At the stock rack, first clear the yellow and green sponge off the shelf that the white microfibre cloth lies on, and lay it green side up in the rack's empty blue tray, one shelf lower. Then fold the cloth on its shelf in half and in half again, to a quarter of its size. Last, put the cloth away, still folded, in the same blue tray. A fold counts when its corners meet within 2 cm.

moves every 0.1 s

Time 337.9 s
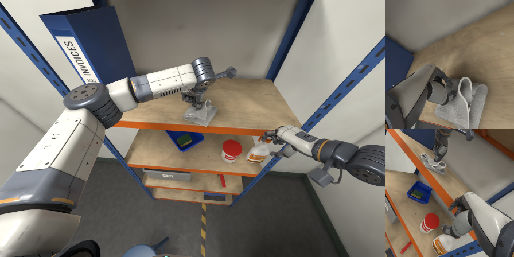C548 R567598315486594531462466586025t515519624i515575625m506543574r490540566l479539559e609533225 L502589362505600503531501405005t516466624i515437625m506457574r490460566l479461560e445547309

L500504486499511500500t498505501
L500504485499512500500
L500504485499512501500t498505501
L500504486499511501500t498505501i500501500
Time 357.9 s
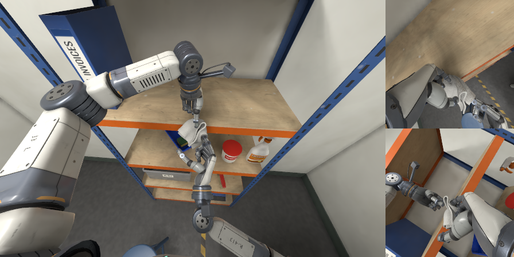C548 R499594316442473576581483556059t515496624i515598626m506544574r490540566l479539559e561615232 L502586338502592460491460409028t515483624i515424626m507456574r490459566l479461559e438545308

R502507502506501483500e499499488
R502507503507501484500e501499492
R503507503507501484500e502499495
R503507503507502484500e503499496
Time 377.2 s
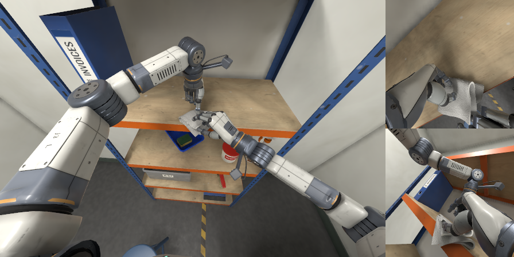C548 R504587332431547556464412530016t515525625i516569626m506543575r490540567l479539560e595589255 L504588355501592460491460409011t515471625i515435626m506457574r490460567l479461560e449545309

R493501503
R493500503 Li499499500
R493500503
L500501499
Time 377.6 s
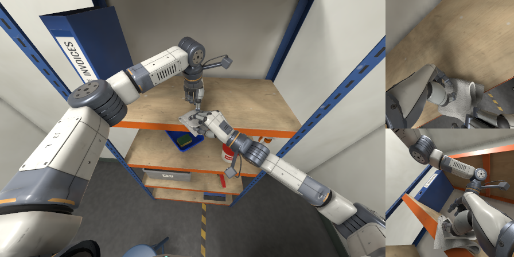C548 R500587333431547555464412530016t515525625i516569626m506543575r490540567l479539560e592591257 L504588355501591460491460409010t515471625i515436626m506457574r490460567l479461560e449545309

hold
R500500500
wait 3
R503501500t500506500i500494500
R506501500
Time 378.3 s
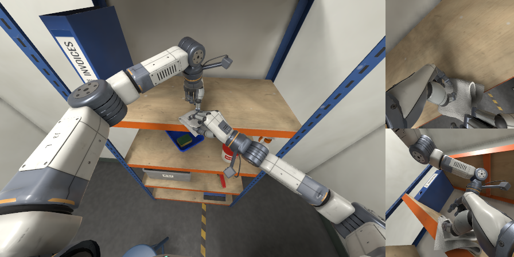C548 R501587333431547556464412530015t515526625i516568626m506543575r490540567l479539560e592591257 L504588355501591460491460409010t515471625i515436625m506457574r490460567l479461560e449545309

R507501500t500506500i500493500
R507500501t500505500i500493500
R507501501t500505500i501493500
R507501500t500505500i501493500
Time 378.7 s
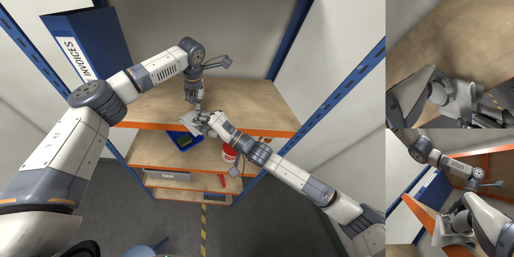C548 R504587333431547555464412530003t515533625i516558626m506543575r490540567l479539560e595589256 L504588355501591460491460409010t515471625i515436625m506457574r490460567l479461560e449545309

Rt500505500i501493500
R501500500t500505500i501493499
Rt500505500i501493498
Rt500507499i501494498
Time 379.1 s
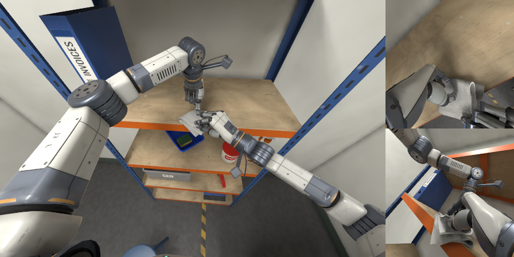C548 R505587333431547555464412530000t515537626i517553626m506543575r490540567l479539560e595588255 L504588355501591460491460409010t515471625i515436625m506457574r490460567l479461560e449545309

Rt500508499i500497499
Rt500509497i501492497m500500499r500500499l500500499 Li500498500
Rt501513495i502486495m500500497r500500497l501500497
Rt502517493i503481493
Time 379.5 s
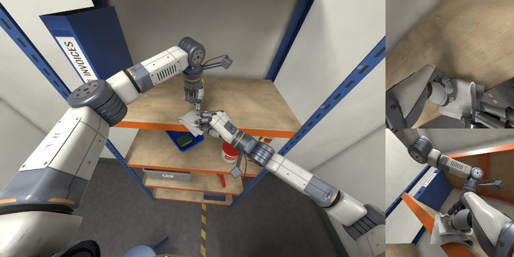C548 R505587333431547555464412530000t515538625i516553626m506544573r490540565l479539558e595588255 L504588355501591460491460409010t515471625i515436625m506457574r490460567l479461560e449545309

Rm500500497r500500497l501500497 Li499498500
Rm500500497r500500497l501500497
R500499500m500500497r500500497
R500494502m500500497r500500497l500500498
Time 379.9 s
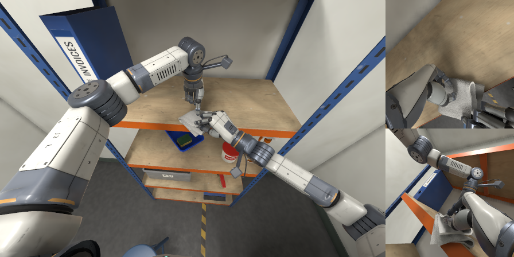C548 R505587333431547555464412530000t515537625i517552626m506544569r490540561l479539555e595588255 L504588355501591459491460409010t515471625i515436625m506457574r490460567l479461560e449545309

R501488503m500500497r500500497l500500498
R502486504m500500497l500500498
R502485504m500500497r500501497l500501498
R503487503m500500497 Li499498501
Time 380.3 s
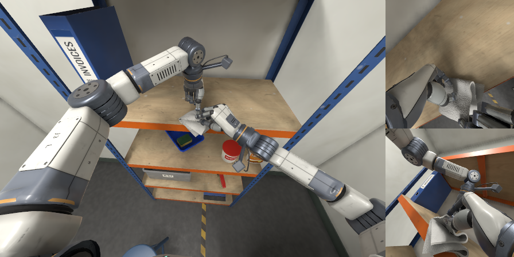C548 R505581335431547556464412530000t515537625i517552626m507544565r490541558l479540552e596585258 L504588355501591459491460409010t515471625i515436625m506457574r490460567l479461560e449545309

R505491502l500501499 Lt500498500
R507495501m500501498r499501499l500501499 Lt500494498i501504499m500500498r500500498l500500499
R508499500 Lt500492498i501506498m500500497r500500497l500500497
R508502499m500501499r500501499l500501499 Lt500495499i501503499m500500497
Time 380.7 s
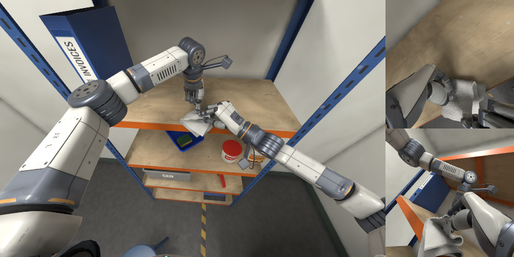C548 R508579335431547555464412530000t515537625i517552626m506545563r490542557l478541551e599582257 L504588355501591459491460409002t515465623i516441624m506456572r490460564l479460558e449545309

R508503498r500502499 Lt500499500m500500497r500500497l500500497
R506506497 Li500498501m500500497
R503508497 Lt500502501i499497501r500499498
R501510497 Lm501500500r500499500
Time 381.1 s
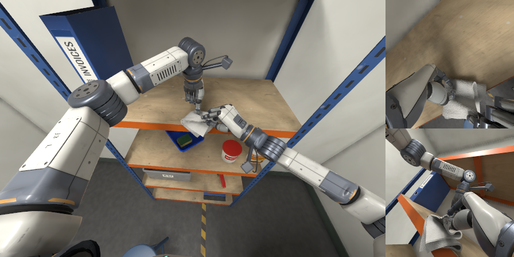C548 R511582334431547556464412530000t515537625i517552626m506545563r490543556l478542551e600581255 L504588355501591459491460409003t515466624i516440624m506456569r490459562l479460556e449545309

R500511496 Lm500500501l500500501
R499511496 Lm500500502r500500502
R499510497 Ll500500502
R500506498 Lm500500502
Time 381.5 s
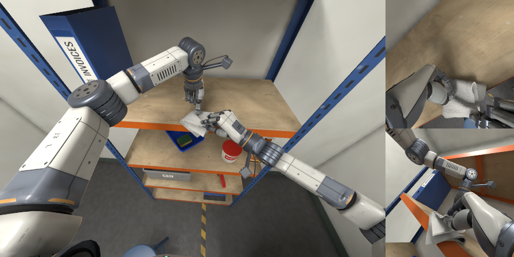C548 R510586332431547555464412530000t515537625i517552626m506545563r490543556l478542551e599584253 L504588355501591459491460409004t515467624i516440624m506457571r490459563l479460557e449545309

Lt500501500
Lr500500501
Lm500500501l500500501
hold
R500500500t501508497i501494498m500499503r500499502l500499501
R500499499t500491499i499515501m500499506r500499504l501498505
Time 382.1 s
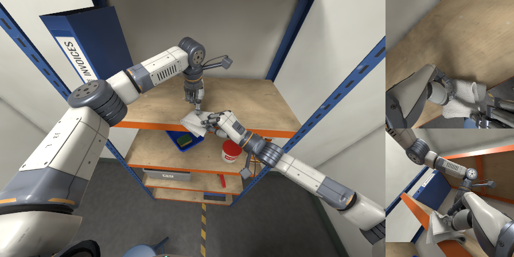C548 R510586332431547555464412530000t515537625i516553626m506544564r490543557l478541551e599584253 L504588355501591459491460409004t515468624i516440624m506457572r490459564l478460558e449545309

R500499498t500479500i499526500m500499510r500496507l500499505
R500499497t500476499i499527499m500500509r500498507l501499507 Lm500500501
R501499496t500484500i499516499r500499505 Lt500503500i499496501m500500502r500501502l501500501
R501499494t500494499r500501503l501499503 Li499495501
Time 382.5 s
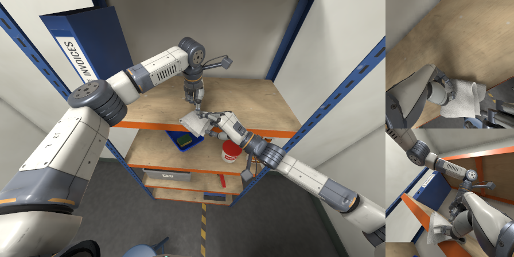C548 R510586331431547555464412530031t515515624i515579625m507544574r490540564l479540559e600584252 L504588355501591459491460409005t515468624i516439624m506457573r491460565l479460559e449545309

R502499492t500499500r500500502 Li499495501
R503499490 Li499495501
R503499490i500499500
R503499489 Li499495501
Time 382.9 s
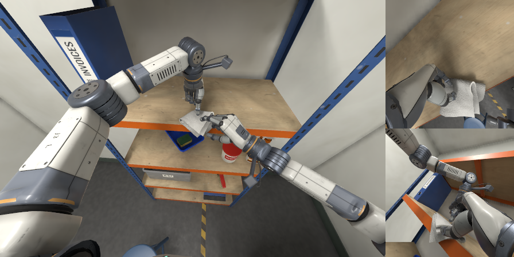C548 R512585326431547556464412530033t515514624i515580626m506544575r490540566l479539560e601584248 L504588355501591459491460409009t515470624i515437625m506457574r491460566l479460559e449545309

R504500490
R505501491 Li499495501
R510505491
R515509492
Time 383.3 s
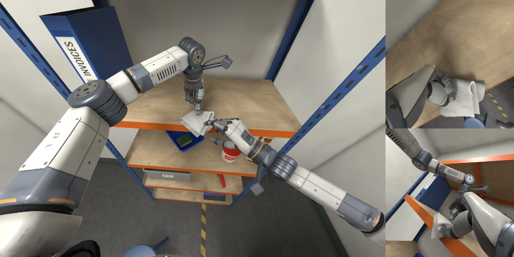C548 R515586322431547555464412530033t515514624i515579626m506544575r490540566l479539560e603582243 L504588355501591459491460409009t515470624i515436625m506457574r491460566l479460559e449545309

R516512495502500502500
R513513499505501505500 Li499495501
R509512502508502509500
R506512503510503512500
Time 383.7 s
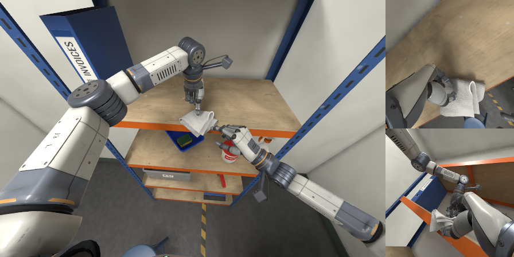C548 R520590321429538560471407524032t515514624i515579626m506544575r490540566l479539560e603584238 L504588355501591459491460409009t515470624i515436625m506457574r491460566l479460559e449545309

R505513504512504512500 Li499496501
R505514506512505513500 L500501500
R504513506512504513500 L500501498
R503513506512504513500 L500501495
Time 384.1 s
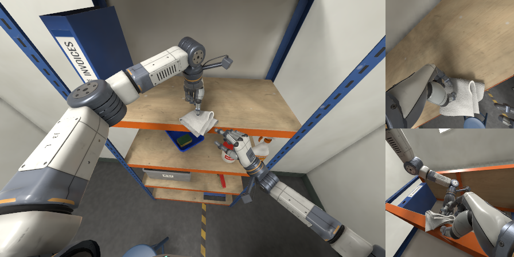C548 R522595323428512569490401507032t515514624i515579626m506544575r490540566l479539560e594596238 L504588354501591460491460409010t515470624i515435626m506457574r491460566l479460559e449545309

R503513506512504513500 L499502494
R503513506512504513500 L499502493
R503513506512504513500 L499502493i500498500
R503512506512504512500 L499502493i500499500e494498499
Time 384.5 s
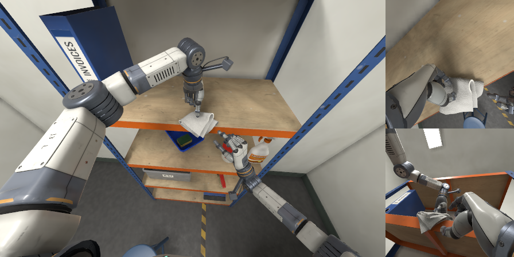C548 R524600326434482573511402486032t515514624i515579626m506544575r490540566l479539560e581606243 L504588351501592460491460409010t515470624i515434626m506457574r491460566l479460559e447546309

R502510505510503510500 L499502493
R502508504507503508500 L500501493
R501504503504502505500 L500502495
Li500499500
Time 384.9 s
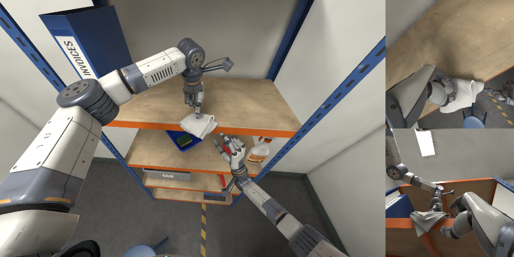C548 R525602327439469573520405476032t515514624i515579626m506544575r490540566l479539560e572610248 L503587349501592460491460409010t515470624i515435626m506457574r491460566l479460559e445544309

hold
Li500499501
Li499499501
L500501499
R501500499
hold
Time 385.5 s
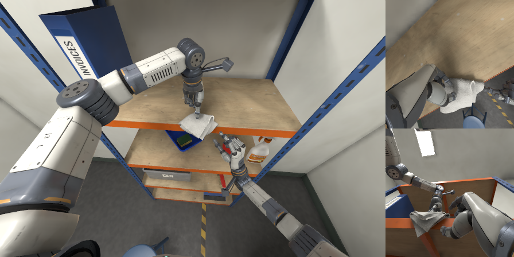C548 R525602327439469573520405477032t515514624i515579626m506544575r490540566l479539560e572610248 L503587349501592460491460409009t515470624i515436626m506457574r491460566l479460559e445544309

hold
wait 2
Rt500489500i500512500
Rt500486500i500514500 Li500499499
hold
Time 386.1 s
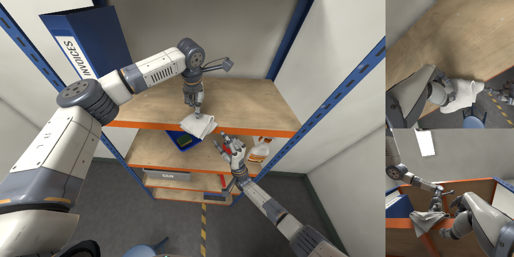C548 R525602327439469573520405477046t515505625i515589626m506544575r490540566l479539560e572610248 L503587349501592460491460409009t515470624i515436626m506457574r491460566l479460559e445544309

hold
hold
Li499498501
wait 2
R498500502504500501500
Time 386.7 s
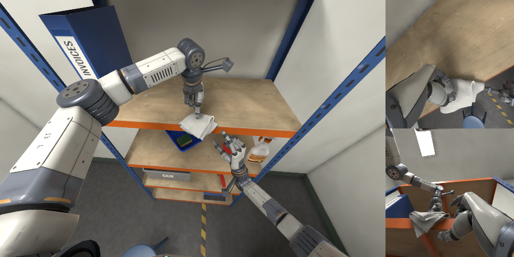C548 R525602327439469573520405477053t515500624i515593626m506544575r490540566l479539560e572610248 L503587349501591460491460409009t515471624i515436625m506457574r491460566l479460559e445545309

R495498504510502501500
R492497505514503502500
R492497505514503502500
R491498504510502502500
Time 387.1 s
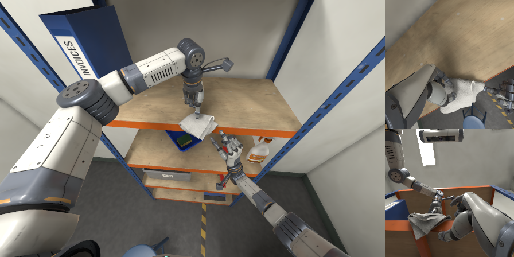C548 R523601328442455568521411459053t515500624i515593626m506544575r490540566l479539560e564610256 L503587349501591460491460409009t515471624i515436625m506457574r491460566l479460559e445545309

R491499503 Li499497500
R491499503
R491500503500500500500
R491500503 Li499498501
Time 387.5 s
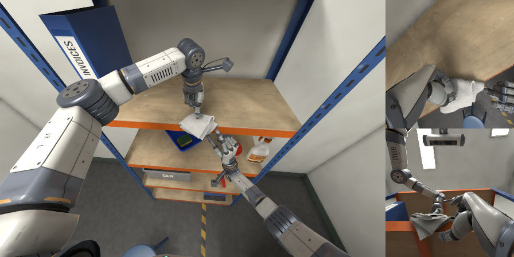C548 R519600330443452567522413456053t515500624i515593626m506544575r490540566l479539560e560610260 L503587349501591460491460409010t515471624i515436625m506457575r491460566l479460559e445545309

R491500503500500501500
R492499502e498497504
R494497499498499500500e506498500
R497496498497499499500e511500494
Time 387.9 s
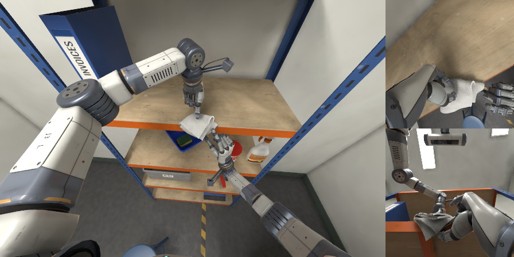C548 R516600330443452567523413456053t515500624i515593626m506544575r490540566l479539560e559609261 L503587349501591460491460409009t515471624i515436626m506457574r491460566l479460559e445545309

R498496497497500498500e512501490
R498495496496500498500
R499493496496499498500
R499493497495499497500
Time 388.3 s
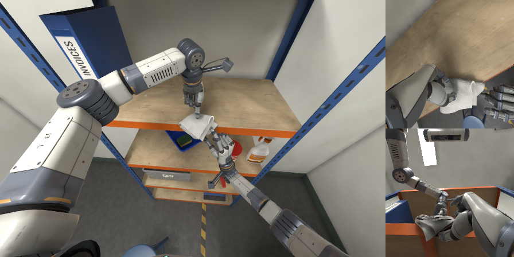C548 R515597329442457569521410462053t515500624i515593626m506544575r490540566l479539560e564610257 L503587349501591460491460409009t515471624i515436626m506457574r491460566l479460559e445545309

R499493498495500497500
R499493498495500497500e509501487
R499493498495500497500e508501487
R498492498495500496500e510500488 Li500497500
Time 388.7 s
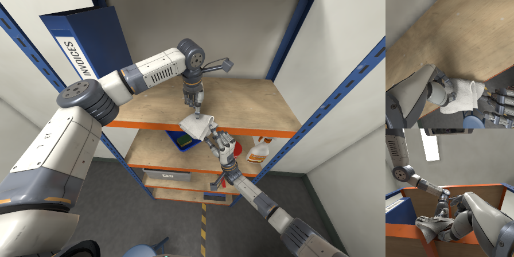C548 R514595328440466572516406469054t515500624i515593626m506544575r490540566l479539560e569610251 L503587349501591460491460409009t515471624i515436626m506457574r491460566l479460559e445545309

R498491499494500495500e511499488
R497490499494500495500e511498488
R497491498494500495500e511498489
R498491499494500495500e511497490
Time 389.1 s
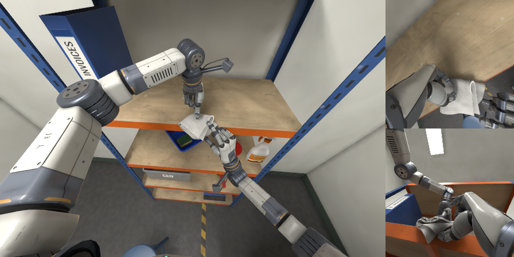C548 R512591328437477575509403478054t515500624i515593626m506544575r490540566l479539560e574609246 L503588349501591459491460409010t515471624i515436625m506457574r491460566l479460559e445545309

R497491499494500495500e510497491
R498493499495500496500e507497493 Li499498501
Re504499497
R500499500
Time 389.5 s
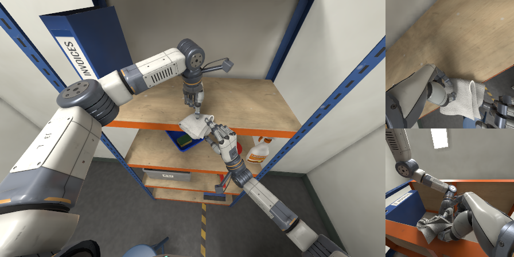C548 R512588328436486576504401485054t515500624i515593626m506544575r490540566l479539560e577608243 L503587349501591460491460409010t515471624i515436625m506457574r491460566l479460559e445545309

hold
hold
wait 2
R500501497500499500500
R499502494500498500500
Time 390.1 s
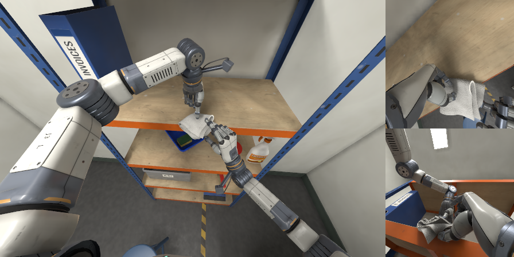C548 R511588327436486575504401484054t515500624i515593626m506544575r490540566l479539560e577608243 L503587349501591460491460409009t515471624i515436626m506457574r491460566l479460559e445545309

R499502492500498499500 Li499497500
R500502492500498499500
R501504493
R501505493500499500500
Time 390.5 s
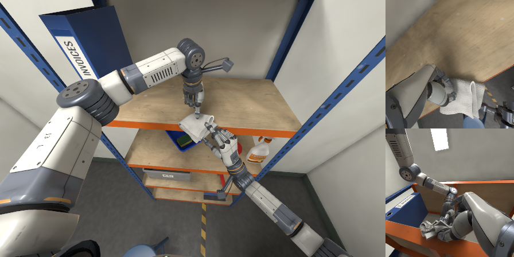C548 R511590323434486574504401485054t515500624i515593626m506544575r490540566l479539560e579607241 L503587349501591460491460409010t515471624i515436625m506457574r491460566l479460559e445545309

R501507494
R501509495
R501510495
R502509496
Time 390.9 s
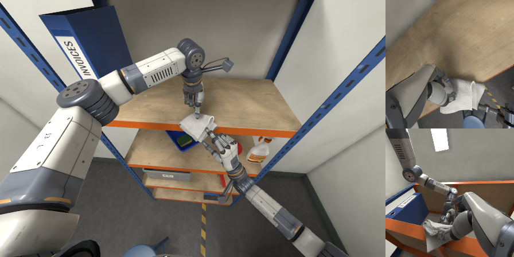C548 R512593321434486573504401485054t515500624i515593626m506544575r490540566l479539560e579608239 L503587349501591460491460409010t515471624i515436625m506457574r491460566l479460559e445545309

R505509496500500501500
R508510496500500502500 Li499498501
R511510497500500502500
R513510498500499502500
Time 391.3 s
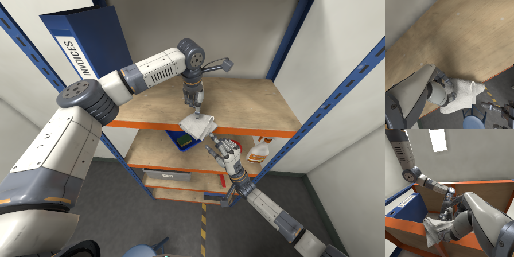C548 R516597319434484573506401485054t515500624i515593626m506544575r490540566l479539560e579608238 L503587349501591460491460409009t515471624i515436626m506457574r491460566l479460559e445545309

R513510498500499502500
R511509497501500502500
R506506498
R502502500500500501500
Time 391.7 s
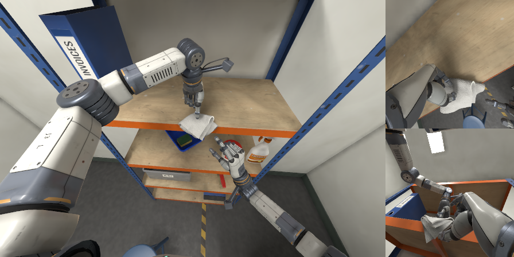C548 R519600318434482573508402484054t515500624i515593626m506544575r490540566l479539560e580607238 L503587349501591460491460409009t515471624i515436626m506457574r491460566l479460559e445545309

hold
hold
hold
hold
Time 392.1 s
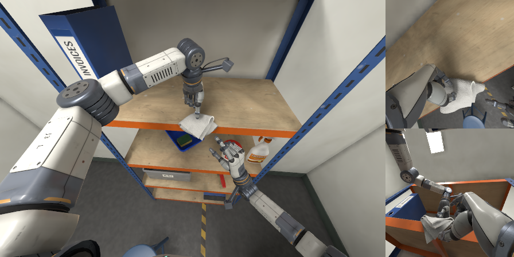C548 R519600318434482573509402484054t515500624i515593626m506544575r490540566l479539560e579607238 L503587349501591460491460409009t515471624i515436626m506457574r491460566l479460559e445545309

hold
hold
hold
hold
